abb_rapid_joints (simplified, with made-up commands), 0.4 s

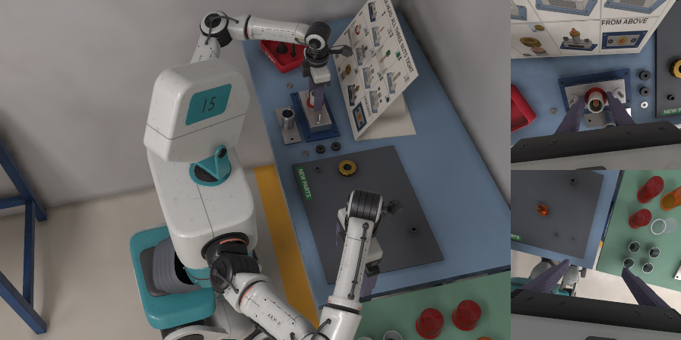R joints 137 66 -98 116 124 -112 56, 320 -300 173, 0 0 -100, 0 -100 0, 128. L joints 117 54 -106 94 -74 95 31, 475 313 63, 1 0 -100, -12 -99 0, 53. Torso joints 206. Base. Camera -43 -844 1425, 15 57 -81, 95 -32 -4
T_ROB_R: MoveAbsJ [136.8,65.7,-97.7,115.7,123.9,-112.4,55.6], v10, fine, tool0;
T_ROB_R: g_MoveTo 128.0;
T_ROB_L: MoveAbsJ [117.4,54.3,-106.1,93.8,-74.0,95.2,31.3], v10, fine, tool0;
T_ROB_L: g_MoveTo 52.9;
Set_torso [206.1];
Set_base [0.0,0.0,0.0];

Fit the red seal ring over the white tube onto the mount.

T_ROB_L: MoveAbsJ [116.4,54.7,-106.3,94.6,-74.8,94.0,31.5], v30, fine, tool0;
T_ROB_L: g_MoveTo 46.1;
Set_base [-0.1,0.0,0.0];
